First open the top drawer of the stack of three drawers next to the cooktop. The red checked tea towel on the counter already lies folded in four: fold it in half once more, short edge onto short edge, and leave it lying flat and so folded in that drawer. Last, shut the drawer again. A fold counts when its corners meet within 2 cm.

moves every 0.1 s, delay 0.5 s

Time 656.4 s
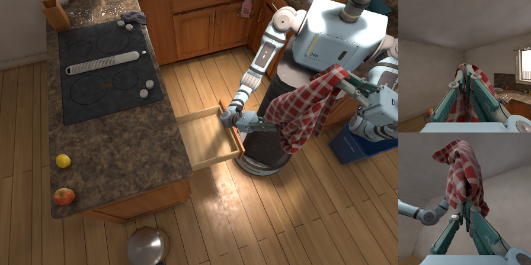C564 R567676344561436454440500420003e562713422 L585604333413466536538501593003e650674342

hold
hold
hold
hold
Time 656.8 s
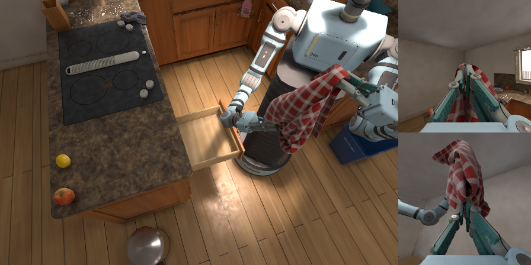C564 R567676344561436454440500420003e562713422 L585604333413466536538501593003e650674342

hold
hold
hold
hold
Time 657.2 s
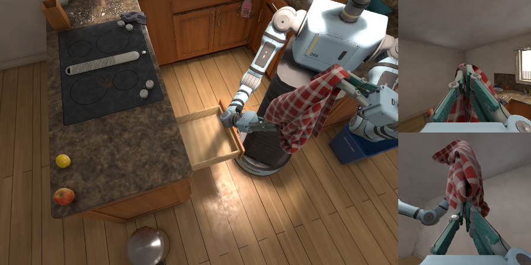C564 R567676344561436454440500420003e562713422 L585604333413466536538501593003e650674342

hold
hold
hold
hold
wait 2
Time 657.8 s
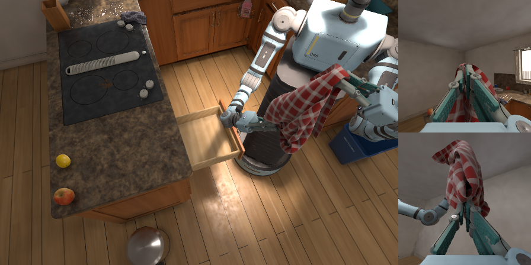C564 R567676344561436454440500420003e562713422 L585604333413466536538501593003e650674342

hold
hold
hold
hold
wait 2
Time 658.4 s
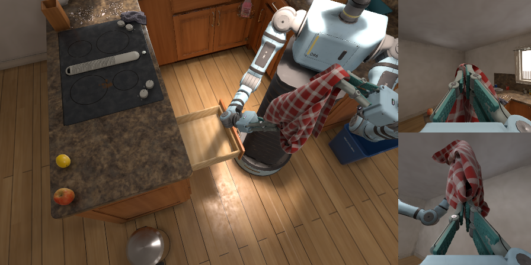C564 R567676344561436454440500420003e562713422 L585604333413466536538501593003e650674342

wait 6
R494499504501501501500
R488499508502501502500
R486498511503501503500
R485498511503502503500
R485498510502502503500
R486499510501501503500
R487499509502501503500
R487499509502501503500
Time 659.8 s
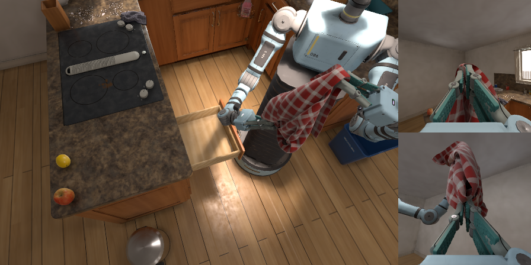C564 R564676346562438452439500421003e559713424 L585604333413466536538501593003e650674342

R486499509502501502500
R485499510502501502500
R485499510502502503500
R485499511502502503500
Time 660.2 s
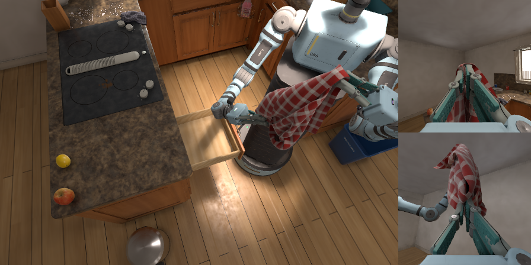C564 R557675350564443448437500422003e554712430 L585604333413466536538501593003e650674342

R485499511502501503500
R487498509502501503500
R492498505
hold
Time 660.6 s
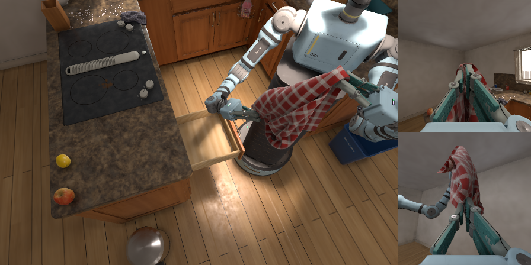C564 R551675354565448445436500423003e548710434 L585604333413466536538501593003e650674342

hold
hold
hold
hold
